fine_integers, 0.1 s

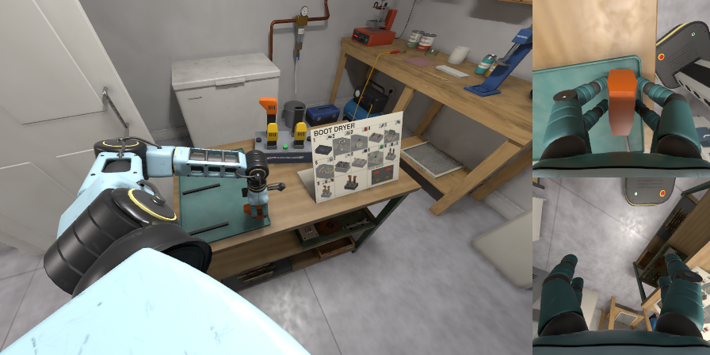R 382 -260 383, 0 0 -100, 0 100 0, 112, tips 19 -66 131, 19 66 131, -19 66 131, -19 -66 131. L 375 331 75, 0 0 -100, -63 -78 0, 30, tips 19 24 131, 19 -22 131, -19 -23 130, -19 23 131. Base. Head 42 48. Camera 111 53 673, 49 45 -74, 67 -74 0
38152,-26026,38274,-18,-31403,-25,11170,1858,-6584,13116,1857,6569,13121,-1857,6569,13121,-1857,-6569,13122,37549,33055,7497,-29609,10463,-37,2980,1866,2362,13054,1857,-2238,13065,-1857,-2296,13047,-1857,2311,13086,0,0,0,7343,8388

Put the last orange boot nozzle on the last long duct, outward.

38152,-26015,38280,-19,-31410,-15,11170,1858,-6583,13117,1857,6567,13123,-1857,6566,13123,-1857,-6567,13123,37484,34151,9641,-30411,7843,-21,1496,1866,1442,12802,1857,-710,12540,-1857,-877,12587,-1857,821,12609,13,-4,0,7337,8388
